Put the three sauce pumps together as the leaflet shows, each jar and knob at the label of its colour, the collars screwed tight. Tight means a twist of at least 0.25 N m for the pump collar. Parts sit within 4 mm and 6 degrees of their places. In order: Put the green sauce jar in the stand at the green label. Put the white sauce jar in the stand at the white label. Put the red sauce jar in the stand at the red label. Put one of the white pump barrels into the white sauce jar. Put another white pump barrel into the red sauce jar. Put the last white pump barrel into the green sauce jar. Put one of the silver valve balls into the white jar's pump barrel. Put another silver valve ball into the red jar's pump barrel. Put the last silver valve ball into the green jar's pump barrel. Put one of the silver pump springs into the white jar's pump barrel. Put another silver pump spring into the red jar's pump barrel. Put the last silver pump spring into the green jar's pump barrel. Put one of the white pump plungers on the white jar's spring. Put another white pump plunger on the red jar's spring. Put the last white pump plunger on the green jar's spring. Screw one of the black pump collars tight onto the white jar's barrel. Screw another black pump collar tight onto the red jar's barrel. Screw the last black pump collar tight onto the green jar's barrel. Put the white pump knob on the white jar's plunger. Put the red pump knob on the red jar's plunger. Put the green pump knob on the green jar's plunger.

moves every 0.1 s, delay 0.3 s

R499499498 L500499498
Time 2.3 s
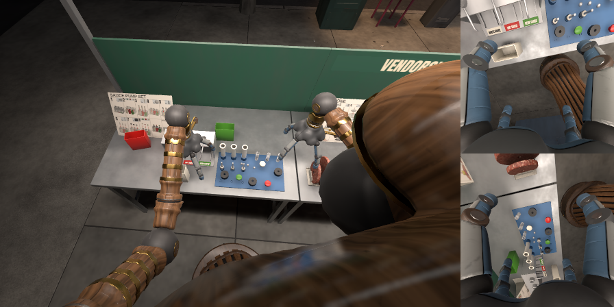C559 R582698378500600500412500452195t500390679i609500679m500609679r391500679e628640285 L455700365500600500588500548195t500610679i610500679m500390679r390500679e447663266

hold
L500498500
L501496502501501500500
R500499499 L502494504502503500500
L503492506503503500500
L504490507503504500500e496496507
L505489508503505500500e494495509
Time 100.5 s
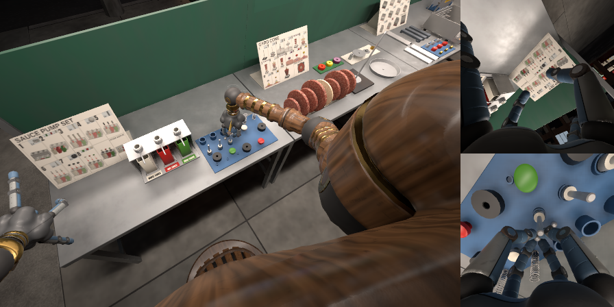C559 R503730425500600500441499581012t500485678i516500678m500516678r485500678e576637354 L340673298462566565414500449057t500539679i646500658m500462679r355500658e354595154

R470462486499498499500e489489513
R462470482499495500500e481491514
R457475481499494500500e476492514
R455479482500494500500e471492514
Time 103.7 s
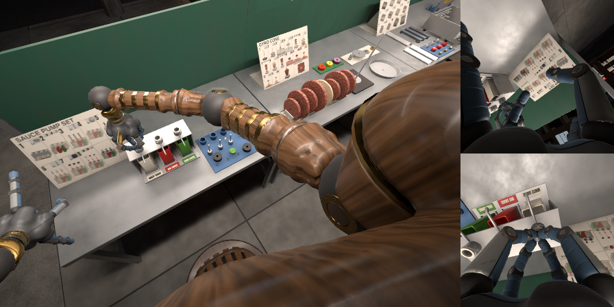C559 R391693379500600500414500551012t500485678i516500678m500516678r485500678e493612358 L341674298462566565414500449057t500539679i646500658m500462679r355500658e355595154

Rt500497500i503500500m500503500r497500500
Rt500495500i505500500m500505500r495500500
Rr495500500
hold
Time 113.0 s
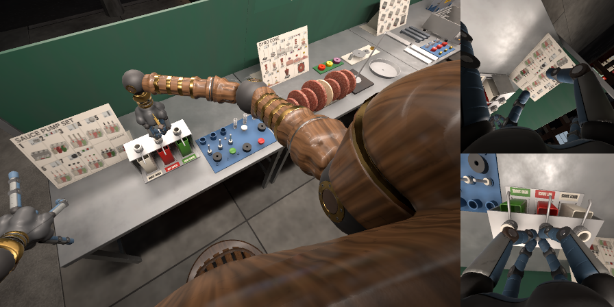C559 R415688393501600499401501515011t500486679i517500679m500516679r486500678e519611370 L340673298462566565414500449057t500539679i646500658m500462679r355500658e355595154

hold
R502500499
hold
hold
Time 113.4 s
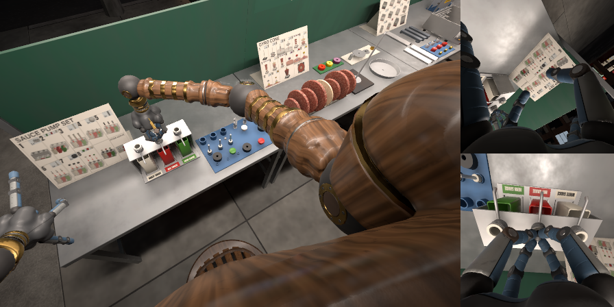C559 R412692392500600500401500515011t500486679i517500679m500516679r486500678e514613368 L341673298462566565414500449057t500539679i646500658m500462679r355500658e355595154

hold
R501499499t500503498i495500497m501495497r503500498
Rt500501499i498500499m500498499r501500499
Rt500499500i501500500m500501500r499500500
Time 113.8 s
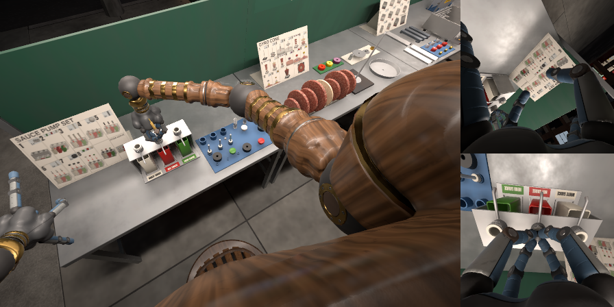C559 R412692392500600500401500515011t500486679i517500679m500516679r486500678e514613368 L340673298462566565414500449057t500539679i646500658m500462679r355500658e355595154

Rt500499500i501500500m500501500r499500500
Rt500498500i502500500m500502500r498500500
R501500500t500498500i503500500m500503500r497500500
Rt500494500i506500500m500506500r494500500
R502499499t500494500i504500500m500504500
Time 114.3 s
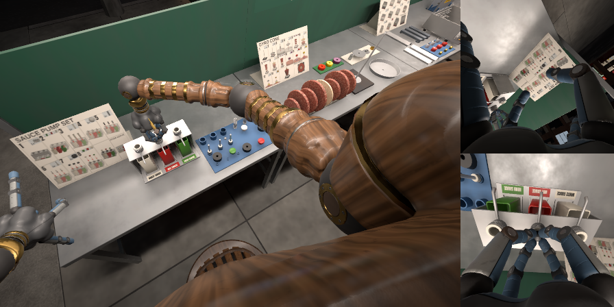C559 R412692392500600500401500515013t500484679i518500679m500518679r484500679e514613368 L340673298462566565414500449057t500539679i646500658m500462679r355500658e355595154

Rm500503500r496500500
hold
hold
hold
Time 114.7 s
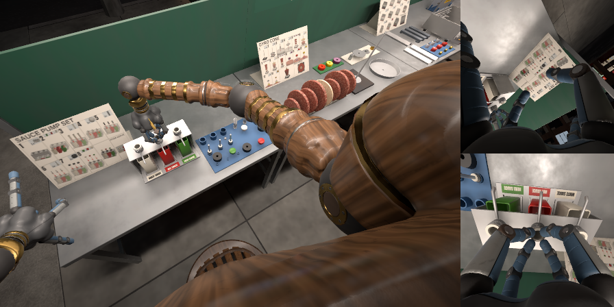C559 R412693392500600500401500515023t500479679i522500679m500522679r480500678e514613368 L340673298462566565414500449057t500539679i646500658m500462679r355500658e355595154

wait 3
R502499500
hold
R502499499
R502499499
R503498500
R507489501
R512481502t500497500i503500500m500503500r496500501
R516485504500504500500t500492500i509500500m500508500r491500501
R521493507500508500500t500486500i514500500m500513500r486500500
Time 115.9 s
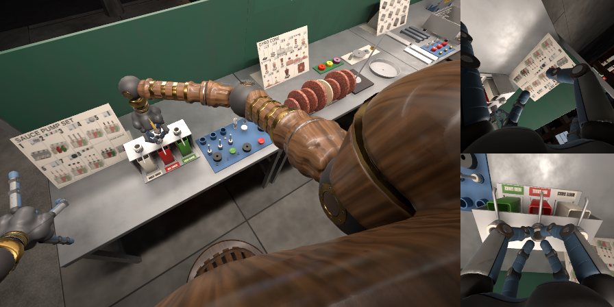C559 R412692392500600500401500515026t500477679i523500679m500523679r478500678e514613368 L340673298462566565414500449057t500539679i646500658m500462679r355500658e355595154

R530498510500511500500t500484500i517500500m500517500r483500500e523503505
R539500512500513500500t500488500e531505505
R546502515499514500500e537509502
R551504516499514500500e540511500
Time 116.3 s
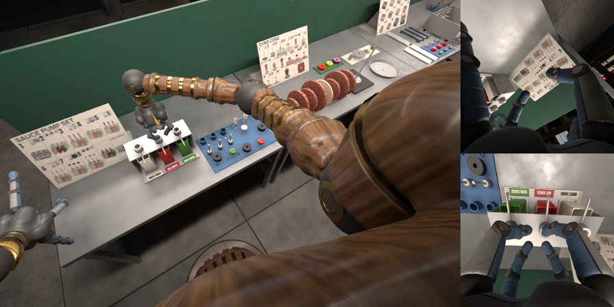C559 R419687394500600500402500521040t500469679i530500679m500529679r470500679e521613370 L340673298462566565414500449057t500539679i646500658m500462679r355500658e355595154

R552507516500515500500e540512497
R551512515500516500500e538514494
R550515515499516499500e535514492
R549518515499516499500e532514490
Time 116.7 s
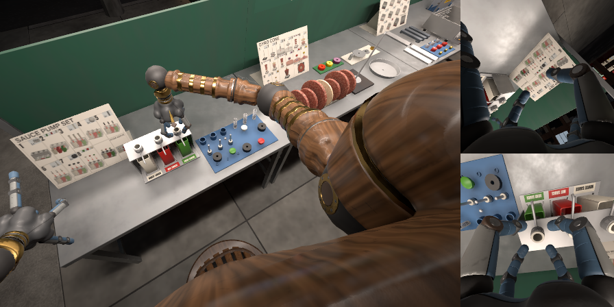C559 R438688401499600500409499542065t500458679i542500679m500542679r458500679e539617371 L340673298462566565414500449057t500539679i646500658m500462679r355500658e354595154

R548519515500516499500e531514488
R546520514500516499500e528513487
R539519512500516500500e521512488
R531518511500515500500e514511489
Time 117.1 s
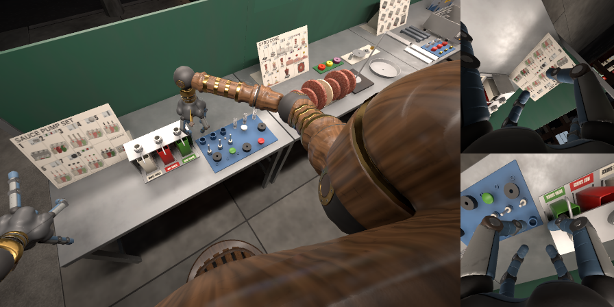C559 R457693407499600500420500561065t500457679i542500679m500542679r458500679e557624368 L340673298462566565414500449057t500539679i646500658m500462679r355500658e354595154

R526519509500513500500e510510491
R524522508500510499500
R523531507501506499500
R521539506501502500500
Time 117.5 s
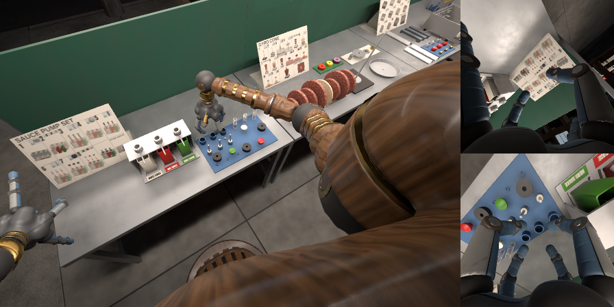C559 R476704414499600500440500580065t500457679i542500679m500542679r458500679e567630362 L340673298462566565414500449057t500539679i646500658m500462679r355500658e354595154

R514536504
R506528501e495505497
R502515500
R501505499
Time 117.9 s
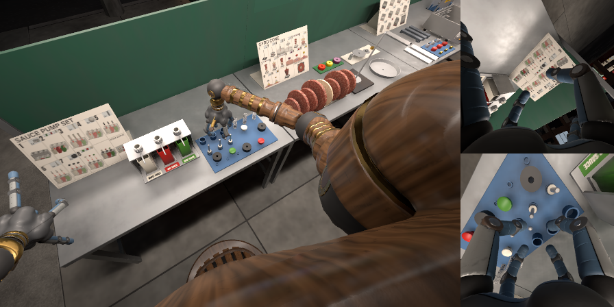C559 R485715417500600500449500586065t500457679i542500679m500542679r458500679e571635357 L340673298462566565414500449057t500539679i646500658m500462679r355500658e354595154

hold
hold
hold
hold
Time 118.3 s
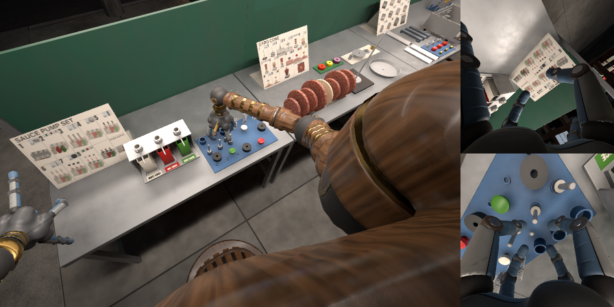C559 R488726418500600500448500586065t500457679i542500679m500542679r458500679e570637355 L340673298462566565414500449057t500539679i646500658m500462679r355500658e354595154

R501506501
R501513501
R500517500
R500518500
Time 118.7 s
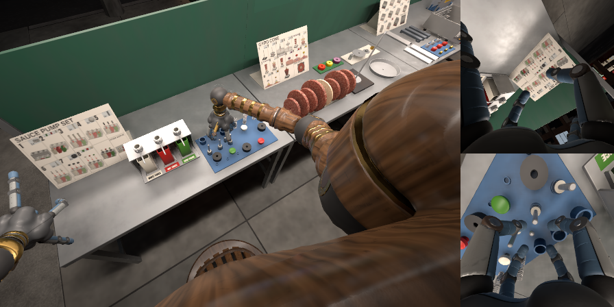C559 R488726418500600500448500586065t500457679i542500679m500542679r458500679e570637355 L340673298462566565414500449057t500539679i646500658m500462679r355500658e354595154

R501518500
R501516500t500503500i497500500m500497500r503500500
R501509499t500505500i495500500m500495500r505500500
R502502499m500495500r505500500
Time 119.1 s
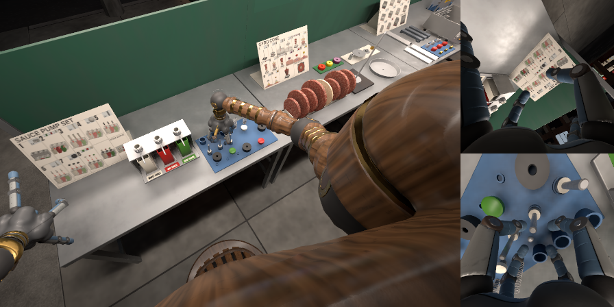C559 R487734418500600500448500586065t500457679i542500679m500542679r458500679e567639354 L340673298462566565414500449057t500539679i646500658m500462679r355500658e354595154

Rt500505500i495500500m500495500r505500500
Rt500505500i495500500m500495500r505500500
Rt500505500i495500500m500495500r505500500
Rt500505500i495500500m500495500r505500500
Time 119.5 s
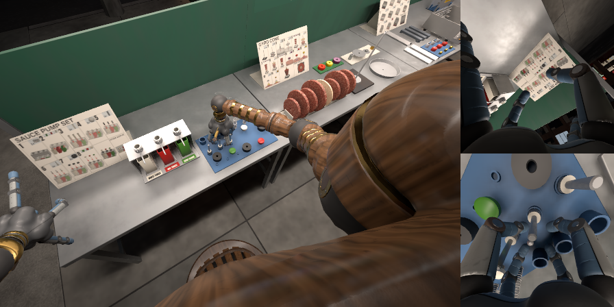C559 R488737418500600500448500586056t500462679i538500679m500538679r462500679e566640354 L340673298462566565414500449057t500539679i646500658m500462679r355500658e354595154

Rt500505500i495500500m500495500r505500500
Rt500505500i495500500m500495500r505500500
R502502499t500505500i495500500m500495500r505500500
Rt500505500i495500500m500495500r505500500
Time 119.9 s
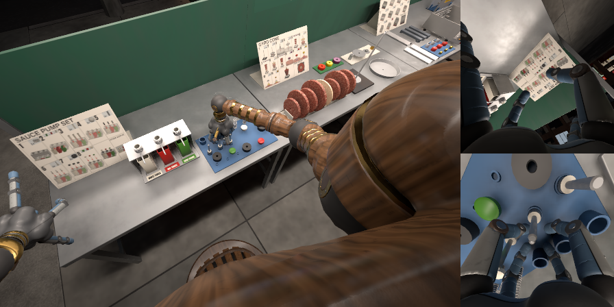C559 R488737418500600500448500586045t500468679i533500679m500533679r467500679e566640354 L340673298462566565414500449057t500539679i646500658m500462679r355500658e354595154

R502503499t500504500i495500500m500495500r505500500
R501504499t500504500i495500500m500495500r505500500
Rt500504500i495500500m500495500r505500500
Rt500504500i495500500m500495500r505500500
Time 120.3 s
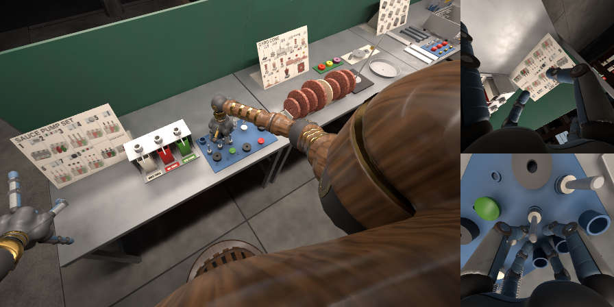C559 R488737419500600500448500586032t500475679i527500679m500526679r473500679e566640354 L340673298462566565414500449057t500539679i646500658m500462679r355500658e354595154

Rt500504500i495500500m500495500r505500500
Rt500504500i496500500m500495500r505500500
R502503499t500504500i496500500m500496500r504500500
Rt500504500i496500500m500496500r504500500
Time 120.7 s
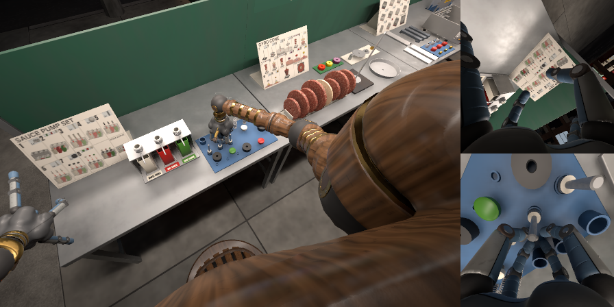C559 R487737419500600500448500586021t500480678i520500679m500520679r479500679e565640354 L340673299462566565414500449057t500539679i646500658m500462679r355500658e354595154

Rt500504500i496500500m500496500r504500500
Rt500500499i499500500m500499500r501500500
Rt500503498i495500497m500495497r505500497
R502504499m500494496
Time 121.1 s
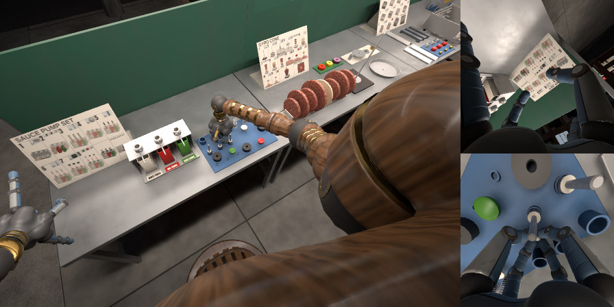C559 R487737419500600500448500586013t500484679i517500679m500517679r483500679e565640354 L340673299462566565414500449057t500539679i646500658m500462679r355500658e354595154

R502503499m500495497
R502498499
R501493499
R501487499e502493505
R501480499
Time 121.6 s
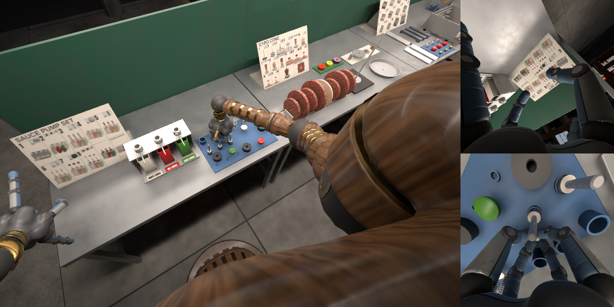C559 R488737419500600500448500586011t500484678i516500678m500516678r485500678e565640354 L340673298462566565414500449057t500539679i646500658m500462679r355500658e354595154

R500470500
R499461500
R495455498
R489456495499499500500e500485513
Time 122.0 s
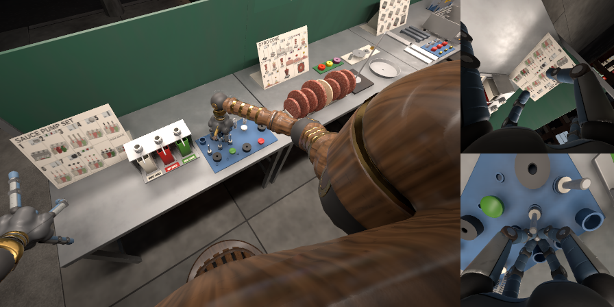C559 R488732418500600501448499586011t500484678i516500678m500516678r485500678e568638354 L340674298462566565414500449057t500539679i646500658m500462679r355500658e354595154

R480464493499494500500e491483517
R470472492499490500500
R461477491499489500500
R457480489500488500500
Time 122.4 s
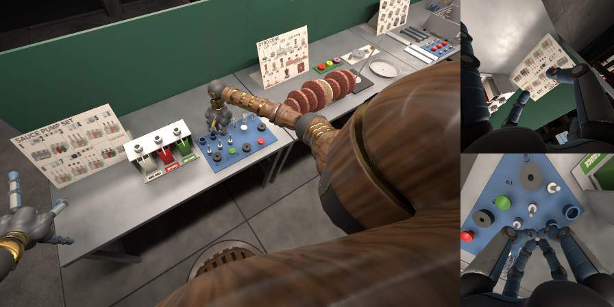C559 R485714418500600501448499585011t500484678i516500678m500516678r485500678e571634358 L340673298462566565414500449057t500539679i646500658m500462679r355500658e354595154

R456480489500488500500
R456479489500489500500e464483515
R456479489500489500500e463481514
R458480489500489501500e463485510
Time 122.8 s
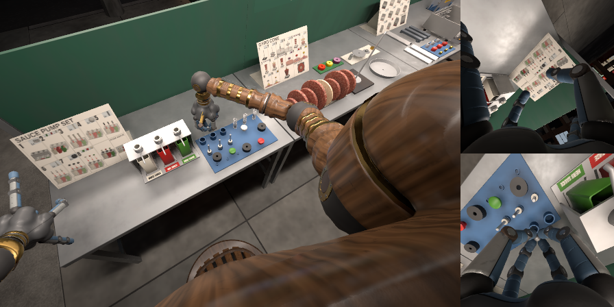C559 R468703413500600500434500575011t500484678i516500678m500516678r485500678e561628364 L340673298462566565414500449057t500539679i646500658m500462679r355500658e354595154

R462482489500490501500e466486507
R467484490500491501500
R476488492500492501500
R484494494500493500500
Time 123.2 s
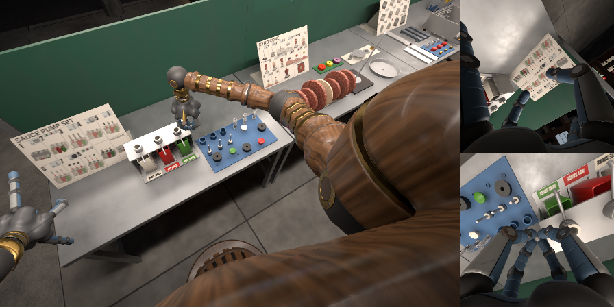C559 R448694409500600500422500563011t500484678i516500678m500516678r485500678e545621370 L340673298462566565414500449057t500539679i646500658m500462679r355500658e354595154

R488503496
R489511497500499501500
R495509498
hold
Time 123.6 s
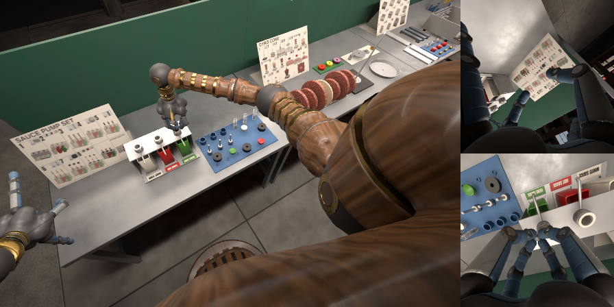C559 R436689405501600500415501552011t500484678i516500678m500516678r485500678e535617371 L340674298462566565414500449057t500539679i646500658m500462679r355500658e355595154

R502499500
hold
hold
hold
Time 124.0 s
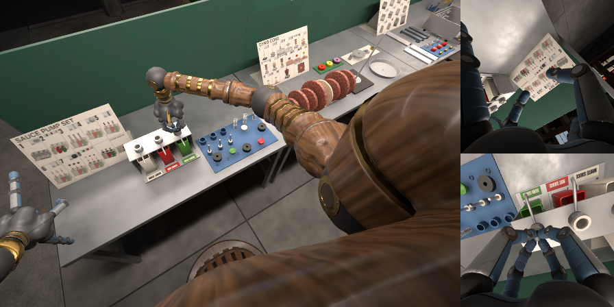C559 R433693404500600500414500552011t500484678i516500678m500516678r485500678e532618370 L340674298462566565414500449057t500539679i646500658m500462679r355500658e355595154

R501499500i497500498m500497498r503500498
Rt500501499i499500499m500499499r501500499
R501500500t500499500i501500500m500501500r499500500
Rt500498500i501500500m500501500r499500500
Rt500498500i502500500m500502500r498500500
Rt500497500i503500500m500503500r497500500
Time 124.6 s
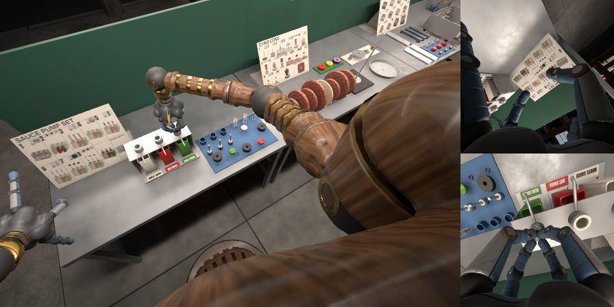C559 R433693405500600500414500552012t500484678i516500678m500516678r484500678e532618370 L340674298462566565414500449057t500539679i646500658m500462679r355500658e354595154

Rt500495500i505500500m500505500r495500500
hold
hold
Rr498500501
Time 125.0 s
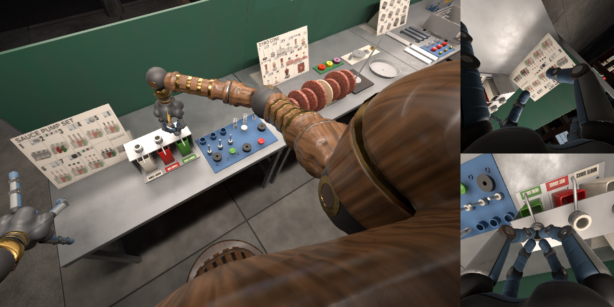C559 R433693405500600500414500552016t500482678i518500678m500518678r482500678e532618370 L340674298462566565414500449057t500539679i646500658m500462679r355500658e354595154

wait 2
R508491503
R514484507t500497501i504500501m500504501r497500500
R521490511500498500500t500493501i508500501m500508501r493500500e514493506
R527501513500496500500t500493500m500507500
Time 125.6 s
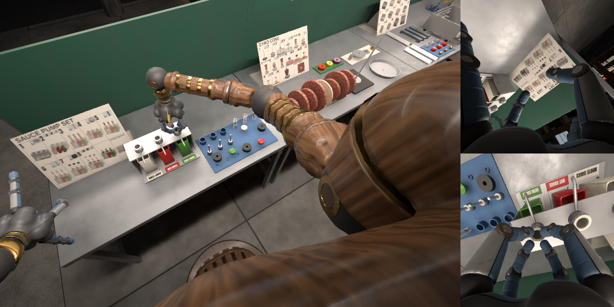C559 R433693405500600500414500552024t500478678i522500678m500522678r477500679e532618370 L340674298462566565414500449057t500539679i646500658m500462679r355500658e354595154

R535507516500495500500
R541509518500495500500
R545510520500495500500e529503499
R546511521500495500500e529501499
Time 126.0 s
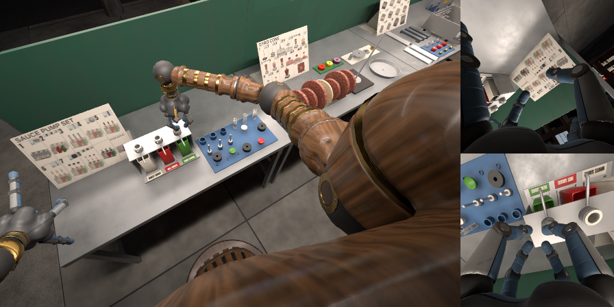C559 R441689410500600500413500549036t500472679i528500679m500528679r472500679e539616372 L340673298462566565414500449057t500539679i646500658m500462679r355500658e354595154

R545511521500495500500e526501498
R544512521500495500500e524501497
R544511522500496500500e522501497
R544511522500496500500e520500498
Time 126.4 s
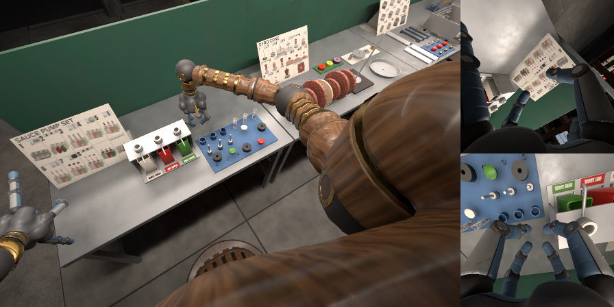C559 R460694419500600500409499542040t500470679i530500679m500530679r471500679e553618371 L340673298462566565414500449057t500539679i646500658m500462679r355500658e354595154

R544511521500495499500e519499497
R544512521500495500500e517499497
R543512522500495500500e515498497
R540511521501496500500e512498498
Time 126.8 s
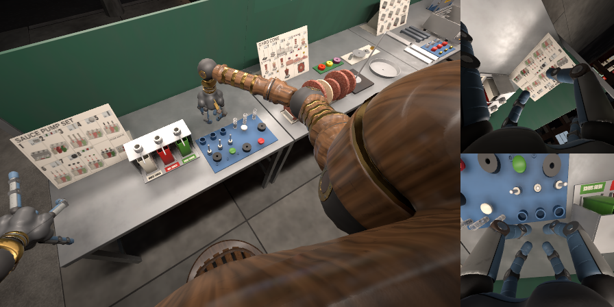C559 R479700429499600500406500535040t500470679i530500679m500530679r470500679e565618370 L340673298462566565414500449057t500539679i646500658m500462679r355500658e354595154

R534510517501496500500
R528510513500496500500
R520515508
R513518504501499499500
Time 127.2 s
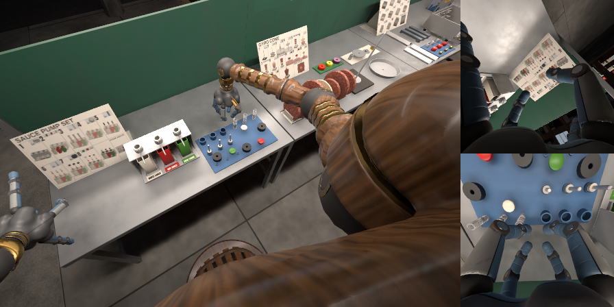C559 R495705437499600500404500528040t500470679i530500679m500530679r470500679e573618368 L340673298462566565414500449057t500539679i646500658m500462679r355500658e354595154

R506512501
R502504500
hold
hold
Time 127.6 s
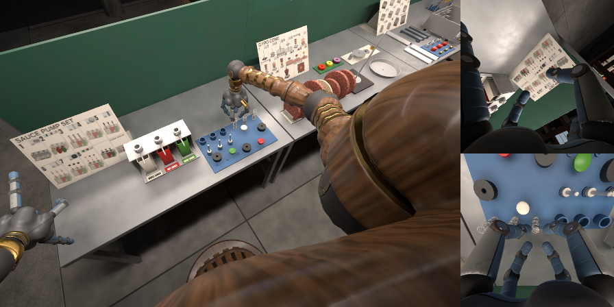C559 R506712443500600499403500524040t500470679i530500679m500530679r470500679e574620366 L340674298462566565414500449057t500539679i646500658m500462679r355500658e354595154

hold
R502509498
R503518498500501500500t500502500i496500499m500498500r503500499
R502520499t500504500i494500499m500496500r506500499
R501517500t500504500m500496500
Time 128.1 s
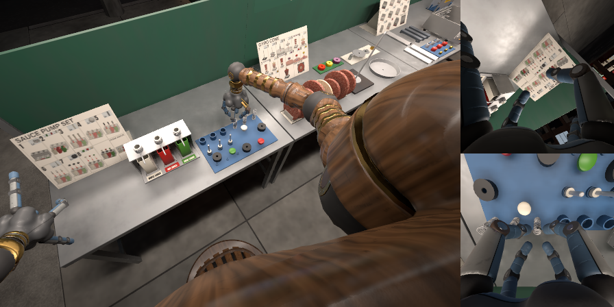C559 R507714443500600500403500524040t500470679i530500679m500530679r470500679e574620366 L340674298462566565414500449057t500539679i646500658m500462679r355500658e354595154

R501510499t500504500i495500500m500495500r504500500
Rt500504500i496500500m500495500r504500500
Rt500504500i496500500m500495500r504500500
Rt500504500i495500500m500495500r504500500
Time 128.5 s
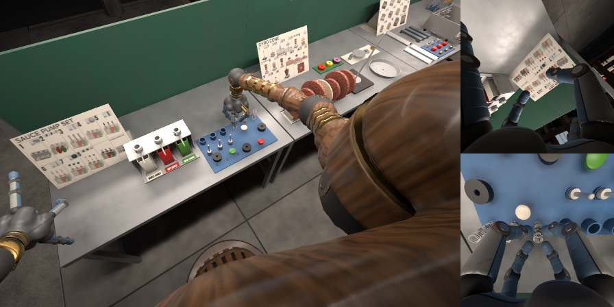C559 R507722443500600500403500524033t500473679i525500679m500527679r475500678e571624365 L340674298462566565414500449057t500539679i646500658m500462679r355500658e354595154

Rt500504500i495500500m500495500r504500500
Rt500504500i495500500m500495500r504500500
Rt500505500i497500500m500494500r505500500
Rt500501500m500498499r501500499
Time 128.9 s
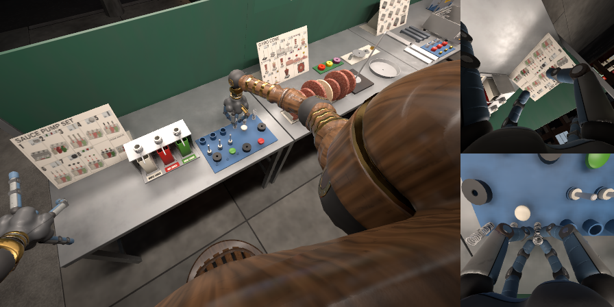C559 R507723443500600500403500524023t500478679i521500679m500521679r479500679e571624365 L340674298462566565414500449057t500539679i646500658m500462679r355500658e354595154

R501497499t500503498i493500496m500493496r506500497e499496504
R501486499t500505496i489500493m500489493r509500494
R501472499t500506496i490501494m500490494
R494461495m500491495
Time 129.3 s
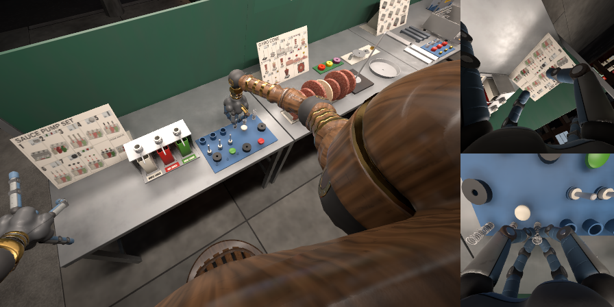C559 R507723443500600500403500524018t500481680i519500680m500519680r481500680e571624365 L340674298462566565414500449057t500539679i646500658m500462679r355500658e354595154

R485457490i491501496m500492496
R474463484e496488508
R463471479e488490509
R458475476e482493509
